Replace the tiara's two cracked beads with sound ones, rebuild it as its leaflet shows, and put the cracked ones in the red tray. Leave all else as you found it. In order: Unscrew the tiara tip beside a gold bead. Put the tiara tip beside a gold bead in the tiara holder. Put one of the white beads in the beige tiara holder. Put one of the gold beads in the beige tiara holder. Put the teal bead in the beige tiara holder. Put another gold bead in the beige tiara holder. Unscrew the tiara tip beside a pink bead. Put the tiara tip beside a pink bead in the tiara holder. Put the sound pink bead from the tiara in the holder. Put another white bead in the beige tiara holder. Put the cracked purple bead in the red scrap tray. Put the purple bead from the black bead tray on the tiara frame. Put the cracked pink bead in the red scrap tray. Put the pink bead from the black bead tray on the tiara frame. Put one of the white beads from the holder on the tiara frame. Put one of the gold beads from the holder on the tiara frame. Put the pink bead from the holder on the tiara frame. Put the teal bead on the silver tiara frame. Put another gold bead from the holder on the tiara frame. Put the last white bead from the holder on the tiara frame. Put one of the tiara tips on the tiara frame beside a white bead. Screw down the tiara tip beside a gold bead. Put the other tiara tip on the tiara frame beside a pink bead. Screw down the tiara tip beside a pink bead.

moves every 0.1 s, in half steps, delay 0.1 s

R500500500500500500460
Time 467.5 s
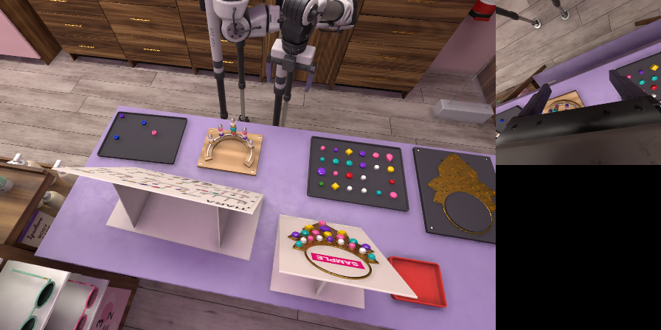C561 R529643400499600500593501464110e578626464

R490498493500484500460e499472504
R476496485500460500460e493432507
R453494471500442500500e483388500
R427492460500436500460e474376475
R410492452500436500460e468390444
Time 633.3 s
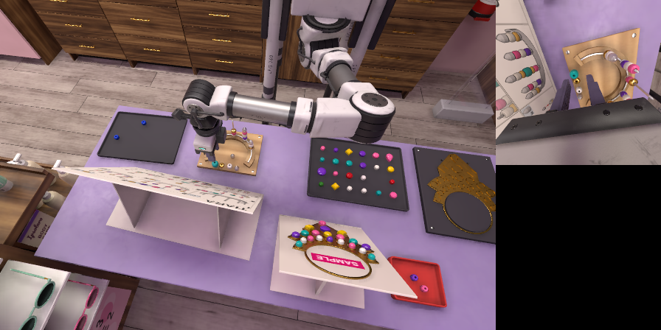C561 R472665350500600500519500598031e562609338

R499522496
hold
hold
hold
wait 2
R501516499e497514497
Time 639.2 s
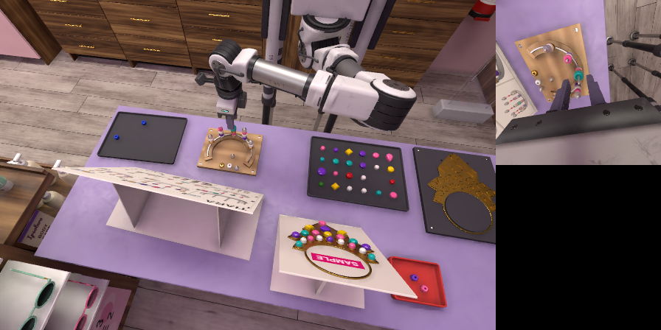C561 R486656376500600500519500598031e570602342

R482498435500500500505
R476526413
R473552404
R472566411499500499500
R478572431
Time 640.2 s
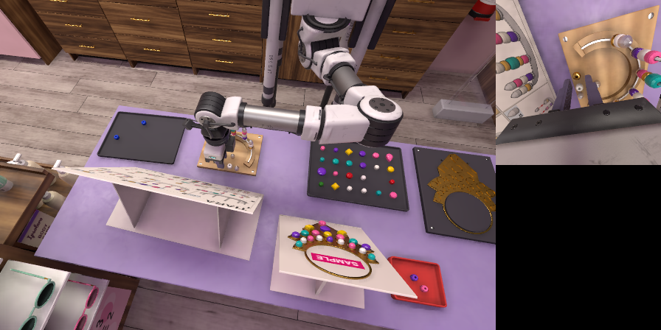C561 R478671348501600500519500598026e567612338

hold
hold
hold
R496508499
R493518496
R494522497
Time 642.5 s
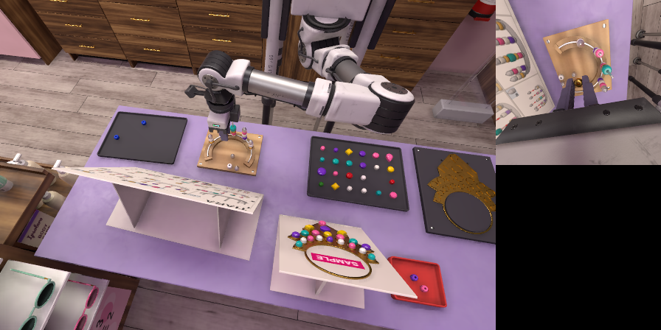C561 R482653363500600499519501598016e569604341

R522480569
R513496547
R505506524
R500508508
R500504503
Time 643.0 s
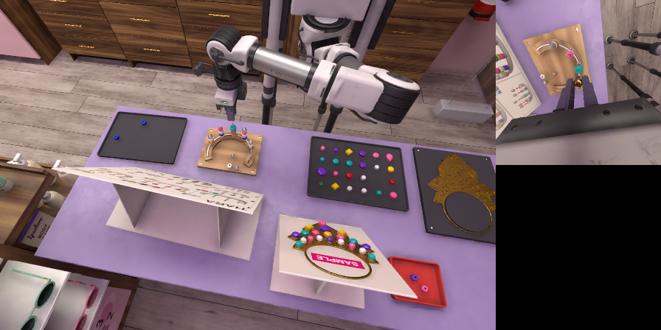C561 R486650376500600499519501598016e570599343

hold
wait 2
R500510500
R500520500
R501526501
R501522501
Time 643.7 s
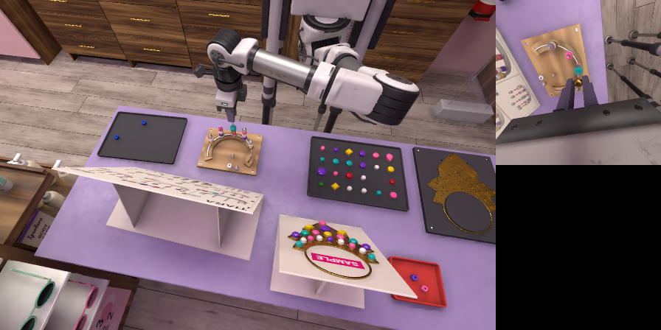C561 R486652376500600499519501598016e570600342

R500518500
R500516500
R501524499
R501528499
R501530499
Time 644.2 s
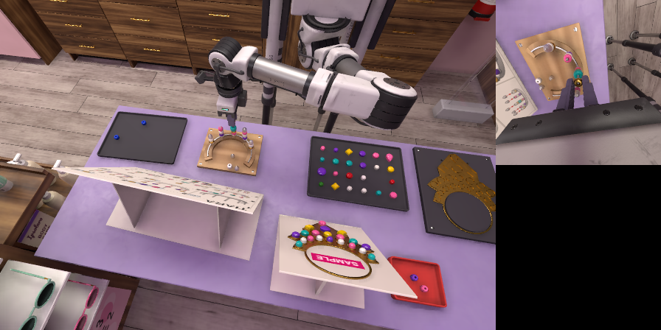C561 R486657376500600499519501598016e570602342

R501524501500500500515
R500516500500500500510
R499508501
hold
hold
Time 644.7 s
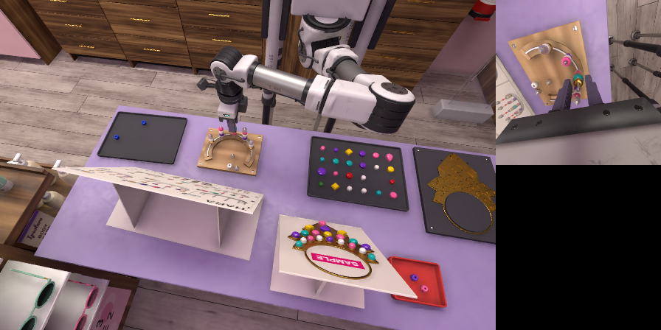C561 R486662376500600499519501598026e569604341

hold
hold
hold
R499468499
R497440497
R497438483
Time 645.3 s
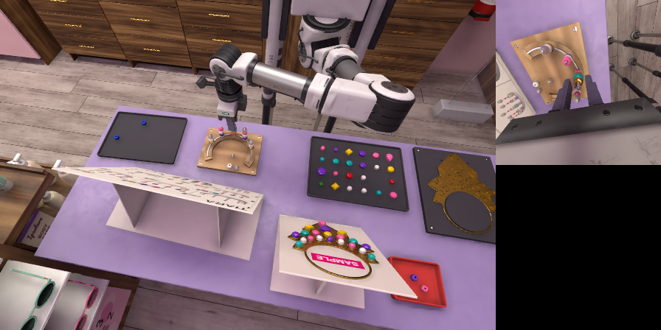C561 R486658376500600499519501598026e569603341

R497460463
R494494432
R492522408
R492548397
R492560403
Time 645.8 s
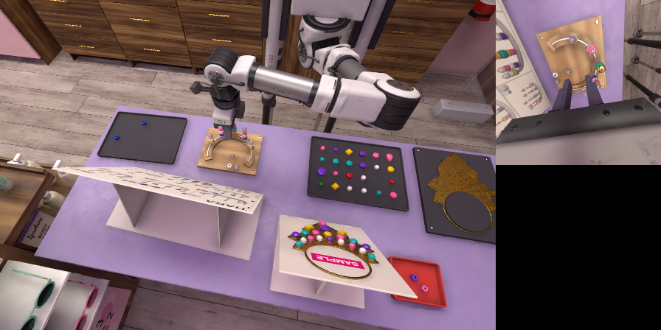C561 R484655361500600500519500598026e572603342

R495566425
R497564452
R498550476
R498532490
R499514499
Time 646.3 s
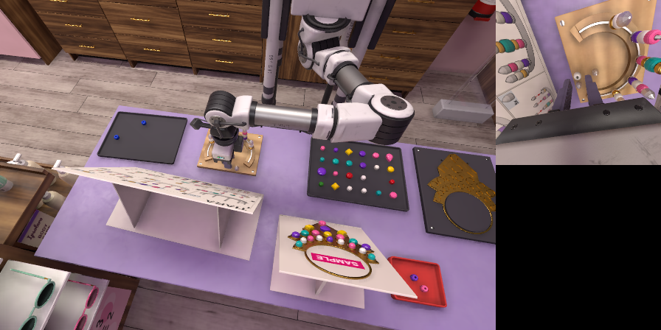C561 R483669347500600500519500598026e573612340

hold
hold
R500500500
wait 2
R500514500
R499528499
R499530499
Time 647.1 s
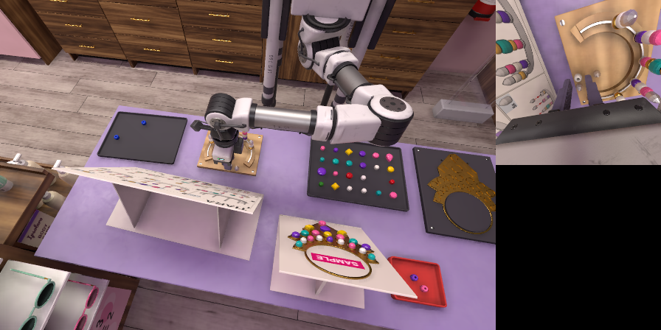C561 R483671347500600499519501598026e573613339

R499520501500500500483e499520496
R500510503e500514497
R500506503e501508499
Re500500500
hold
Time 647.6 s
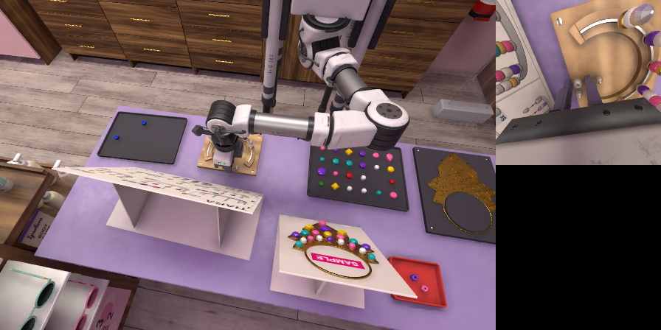C561 R483676347500600499519500598018e573617339

hold
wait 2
R500488500
R501470501
R502444510
R502424524
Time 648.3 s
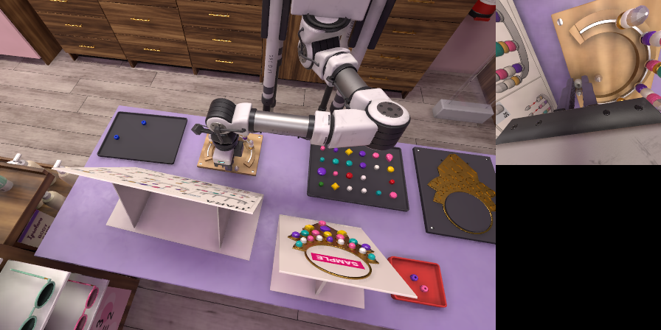C561 R483673347500600499519501598014e573615339

R505414547
R509418568
R509430585
R510446593
R508464589
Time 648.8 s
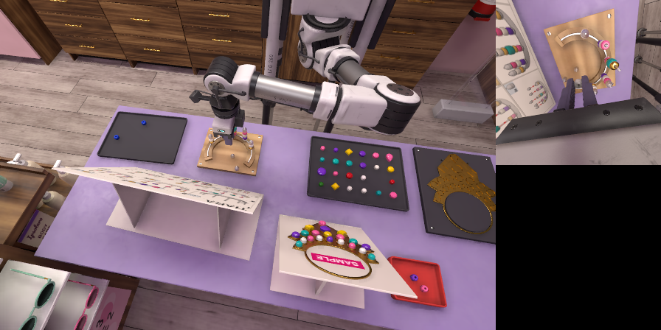C561 R485654360500600499519501598014e573604341

R506478573
R503494548
R502504524
R500506508
hold
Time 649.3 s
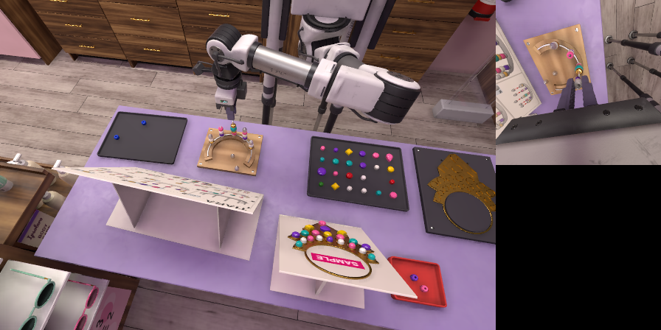C561 R486649376500600499519501598014e570598343

R500502500
hold
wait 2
R499510499
R499520499
R499524499
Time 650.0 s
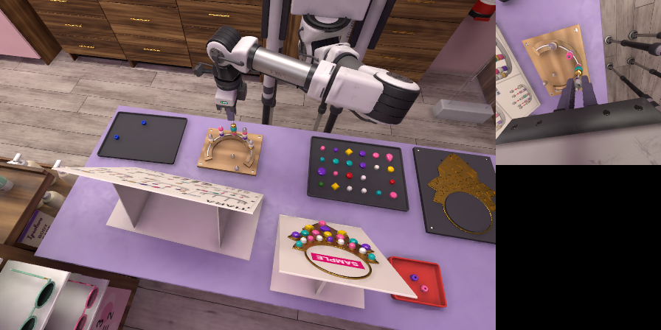C561 R486651376500600499519501598014e570599342

R500520500
R499518501
R499516501
R500518500
R501520499
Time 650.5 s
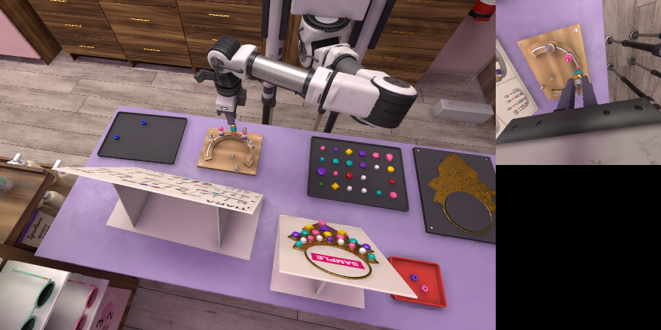C561 R486656376500600499519500598014e569601342

R501520499
R501518499500500500515
R500510500500500500511
R500504500
hold
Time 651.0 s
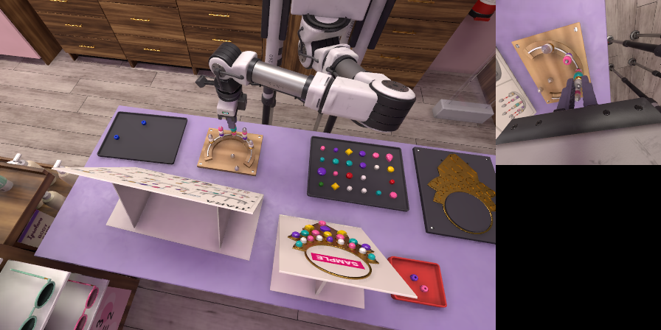C561 R486659376500600500519500598020e569603341

hold
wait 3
R499478501
R499458499500496500500
R503452480500480500500
R504466456500464500500
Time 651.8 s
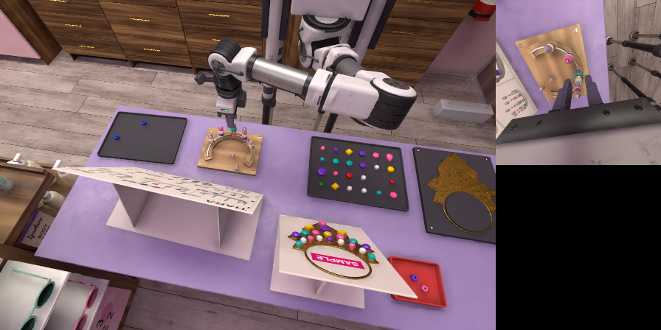C561 R486656376500600500518500598025e569601342

R506494425500454500500
R507522404500452500500
R510544398500452500500
R512556408500452500500
R511562429499452499500
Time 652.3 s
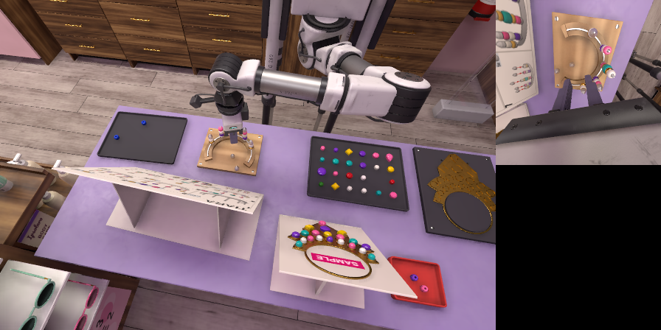C561 R487656357500600500481500598025e577600344

R508560452497452500500e510524496
R504546473499452501500e506516497
R501530490499454501500
R500514497500470500500
hold
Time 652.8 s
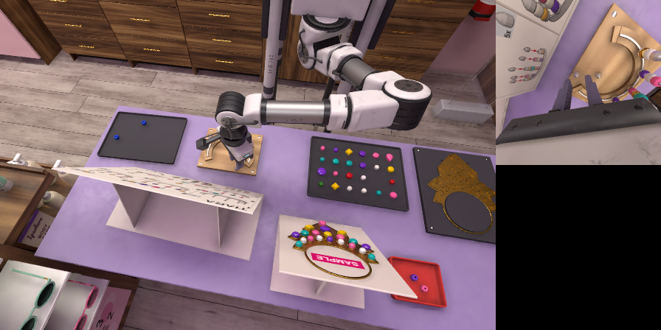C561 R489668346500600500442500582025e579604343

hold
hold
hold
R500516497
R500530492
R501536493
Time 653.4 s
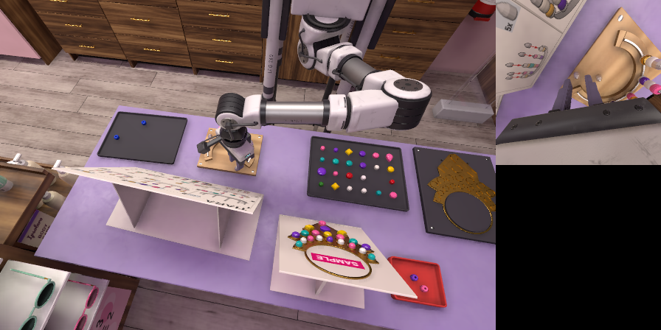C561 R489670346500600500438500579025e579604343

R500528497500500500475
R501518501
R500508500
hold
hold
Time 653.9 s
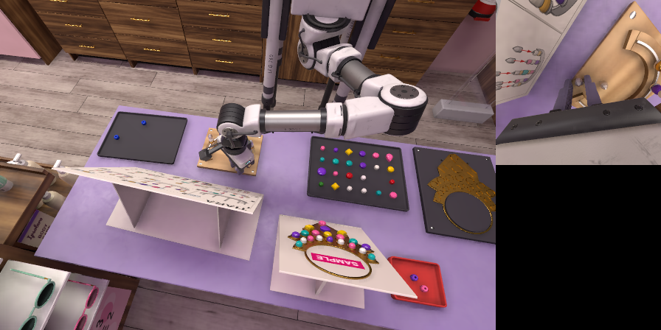C561 R489676345501600500438500579016e579607342

hold
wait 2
R500488500
R500470503500494500500
R500442511500468500500
R499420524500440500500e502464513
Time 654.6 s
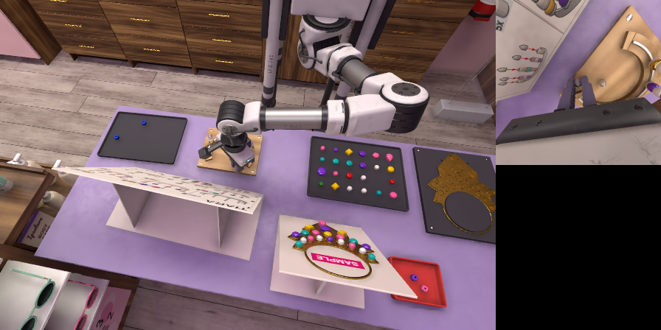C561 R489672345501600500436500576013e579606343

R496410550500424500500e499470510
R495416574500420500500e492484503
R493432593501420499500e477484500
R488448601501420499500e466482498
R487464593501420499500e459490493
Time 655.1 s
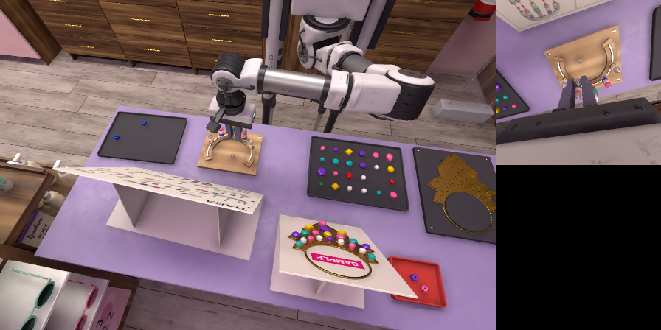C561 R488652362500600500402500520013e578599345

R487478577500418500500e462492493
R493496550501418499500e473508490
R497506525500424500500e487500496
R499508510501452501500
R500502503501480501500
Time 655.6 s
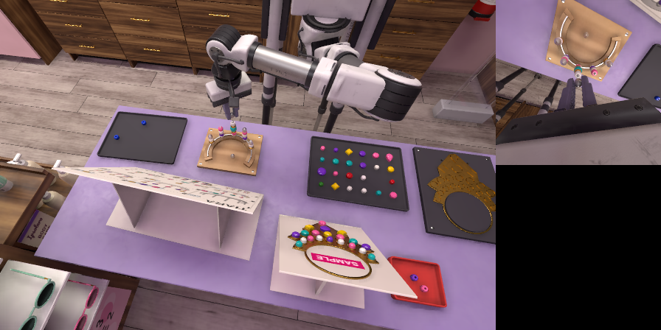C561 R486649376500600500411500454013e570597343

R500500500
hold
hold
hold
R501510501
R501520501
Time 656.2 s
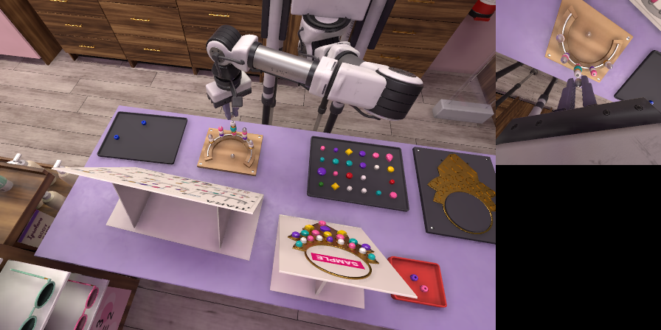C561 R485649376500600501413500450013e570597344

R501524501
R500520500
R500518500
R501514499
R501510499
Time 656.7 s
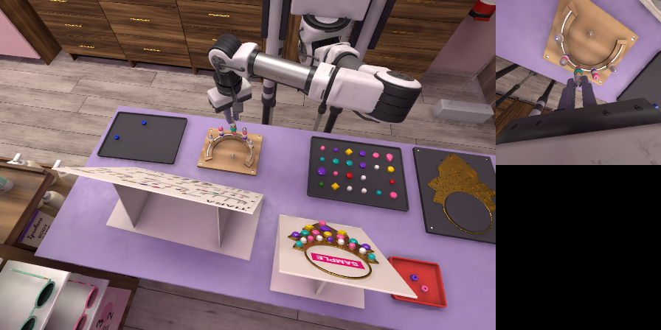C561 R486655376500600501413500450013e570598343

R503506500
R501504499
hold
hold
R501502499499546499500
R501502499499590499500e491544483
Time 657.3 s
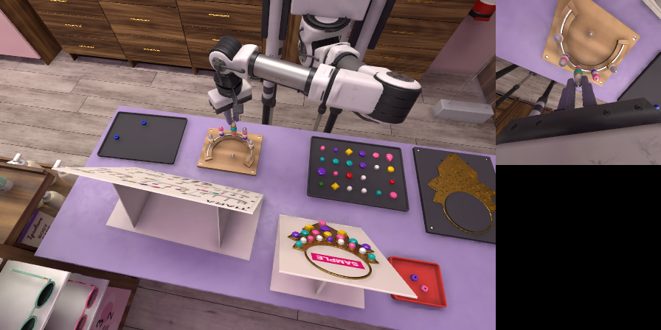C561 R486656376500600501412500452013e570599343

R501502499500614500500
R501502499500616500500
R500502497500618500500
R499502499500618500500e490532490
R499502499500616500500e494518494
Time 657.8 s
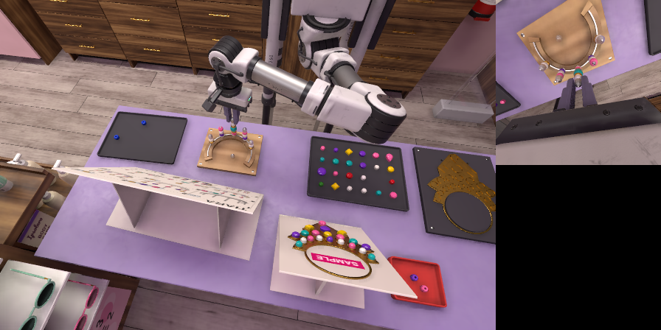C561 R486656376501600500412500547013e568610339

R500502500500616500500e500500500
R500504500500616500500e503498500
R501504499500618500500e504496501
R501504499500618500500e500502500
R499504499500616500500e497510497
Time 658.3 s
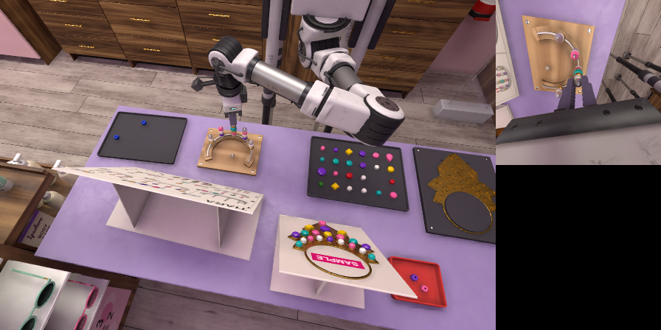C561 R486656376500600500494500600013e567611338

R500504500500616500500e499504499
R500504500500616500500e500500500
R500504500500618500500e501496501
R500504500500618500500e500502500
R499504499500616500500e501496501
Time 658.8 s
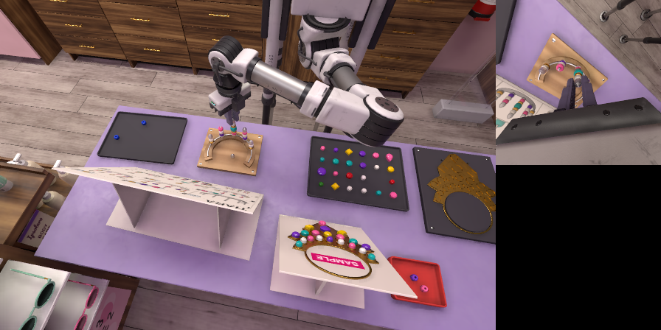C561 R486656376500600499582501557013e567612338

R497504500500616500500
R497504500500616500500e499500499
R499504499500618500500e499504499
R499504499500616500500e503490503
R499504499500616500500e497504500
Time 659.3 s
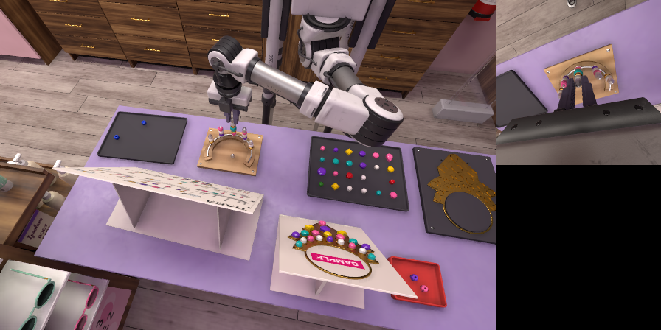C561 R486656375499600500592501460013e567612338

R499504499500616500500e500500500
R499504499500618500500e499504499
R500504500500618500500
R500502500500610500515
R500502500500580500509
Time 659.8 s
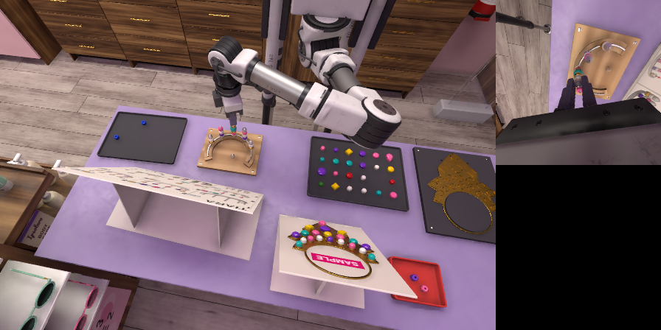C561 R486656376500600501514501401013e566613338

R500502500500548500500
hold
R500502500500506500500
hold
hold
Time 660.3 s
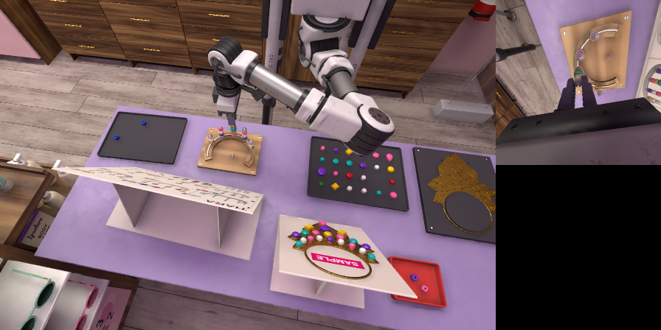C561 R486656376500600501484501401014e565618337

hold
hold
R500500500500456500500
R500500500500412500500
R500500500500388500500
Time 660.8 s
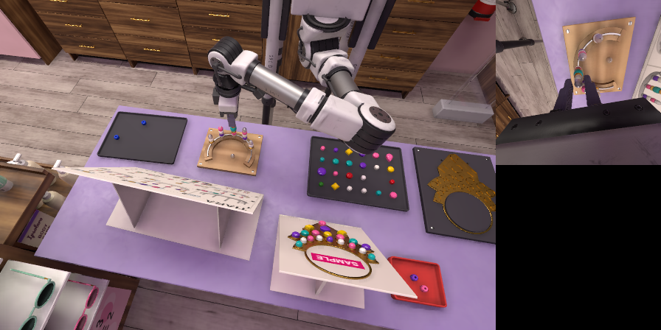C561 R486656376500600501503501400022e565617337

R500500500500388500500
R500500500500386500500
R500500500500386500500e517446517
R500498500500386500500
R501498499500388500500
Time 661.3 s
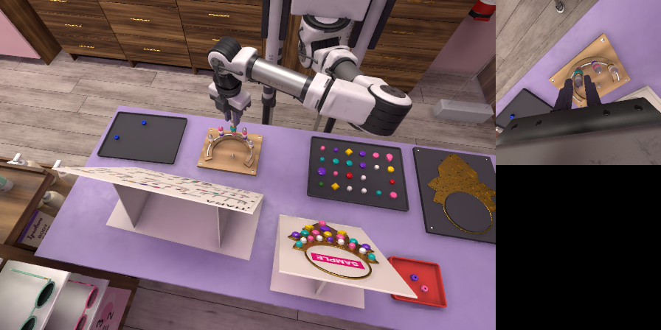C561 R486656376500600500586500449022e568605340

R500498500500388500500e507482507
R501498501500386500500e504496501
R500500500501386501500e501506499
R500498500500386500500e501508496
R500500500500388500500e499504499
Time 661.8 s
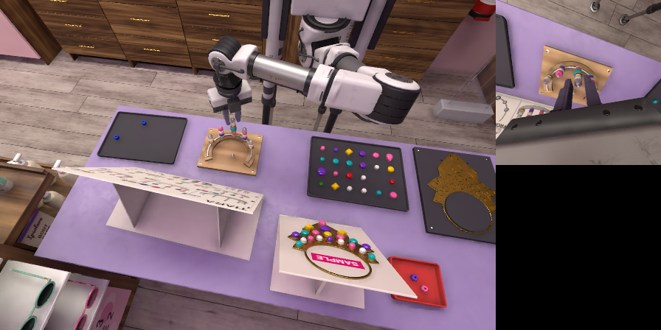C561 R486656376500600500590500544022e570599343

R499500499500388500500e500500500
R499500499500386500500e501496501
R499498499500386500500e500500500
R500498500500386500500e501496501
R499500501500388500500e497508497
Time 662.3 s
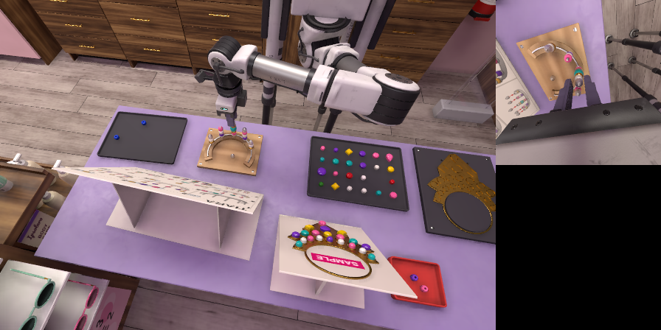C561 R486655376500600500512500599022e570599342

R499500501500386500500e499496501
R500500500500386500500e499504499
R501498499500386500500e501490504
R501500501500388500500e500502500
R500498500500388500500e499498501
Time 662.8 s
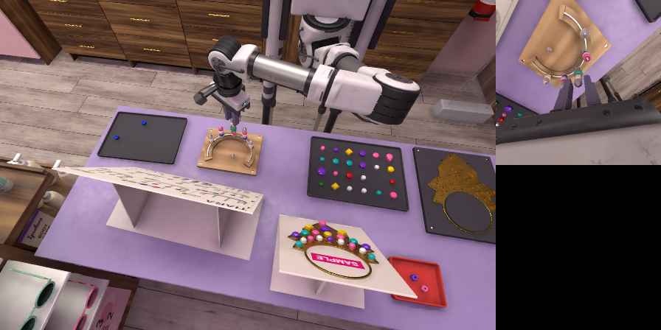C561 R486655376500600500423500563022e570599342

R499500501500388500500e497506497
R500498500500386500500e499496501
R501500501500386500500e500502500
R501500499500386500500
R500500500500392500478e504466516
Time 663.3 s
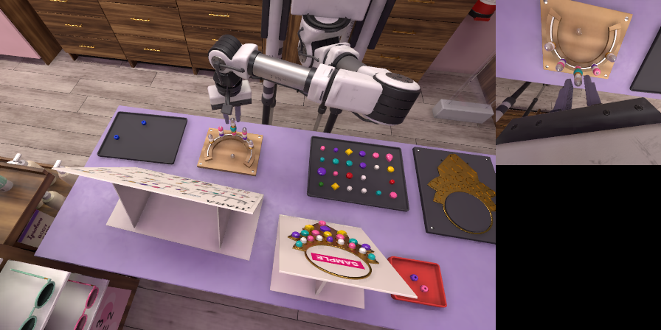C561 R486655376500600501405500470022e570599343

R500498500500420500500
R500500500500454500500
R500500497500482500500
hold
R500500497500500500500
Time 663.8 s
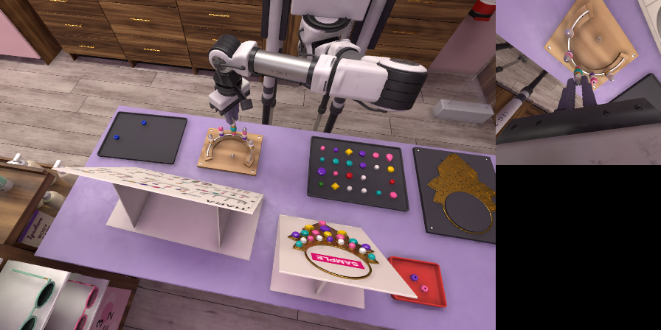C561 R486655376500600501431500428013e571593345

hold
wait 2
R500500500500546500500
R500500500499590499500
R499502499500612500500e488558475
R499502499500612500500
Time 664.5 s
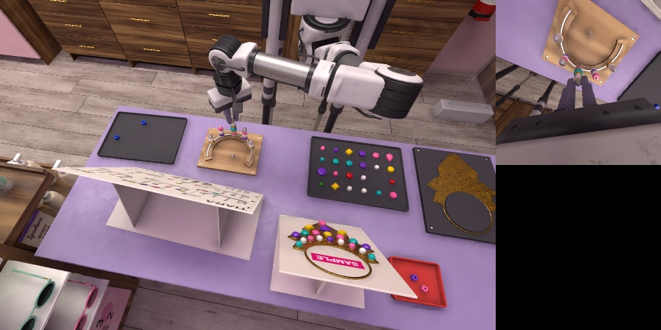C561 R486655376500600500408500460013e570596344

R499502499500614500500
R500502500500614500500e487554482
R500500500500614500500
R499500499500612500500e493522493
R499500499500612500500e497508497
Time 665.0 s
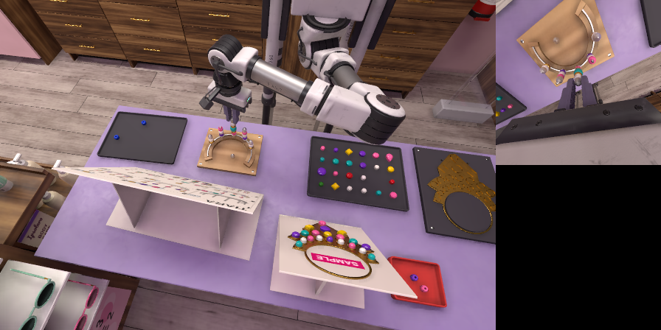C561 R486655376501600500417501555013e567610339

R500500500500612500500e500500500
R500500500500614500500e499506499
R500500500500614500500e503498500
R500500500500614500500e503498500
R500500500500614500500e504494501
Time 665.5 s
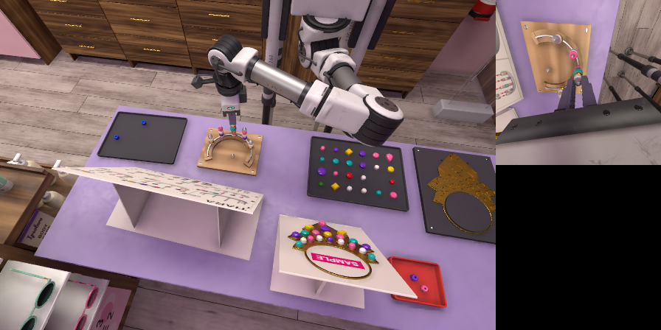C561 R486655376501600499501501600013e567611338

R499500499500614500500e500500500
R499500499500612500500e501494501
R499500499500612500500e501502499
R501502499500614500500e500512497
R500502500500614500500e501504499
